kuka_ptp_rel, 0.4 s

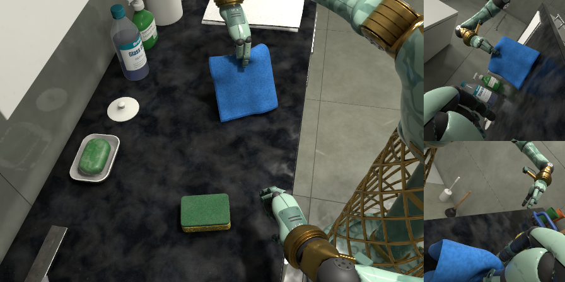R joints 141 102 66 89 -62 -105 -67, 273 -385 128, 1 2 -100, 37 93 2, 0, tips 12 43 104, 13 59 105, 5 39 53. L joints 81 19 100 66 -46 -57 -81, 440 -57 96, 11 -45 -89, 28 87 -41, 43, tips 13 -2 104, 13 -77 105, 6 -37 62. Torso joints 705. Camera 641 166 724, -26 -53 -81, -85 53 -7

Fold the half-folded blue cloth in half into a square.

R: PTP_REL {A1 2.31, A2 -4.10, A3 4.12, A4 -4.28, A5 0.72, A6 -5.73, A7 3.62}
L: GRIP(42.6)
